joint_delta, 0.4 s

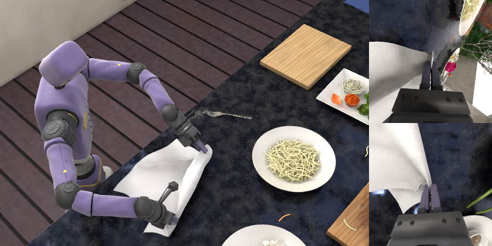R joints 107 81 -116 81 -68 52 -65, 399 -382 60, 44 25 -86, 78 -58 23, 3. L joints 88 2 -94 65 54 -40 133, 511 -126 87, 61 -47 -63, 51 -38 78, 2. Torso joints 396. Camera 503 -1168 1440, -3 66 -75, 100 -3 -6

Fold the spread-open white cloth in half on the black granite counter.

R398375483286650452345497 L457428497344501592442498
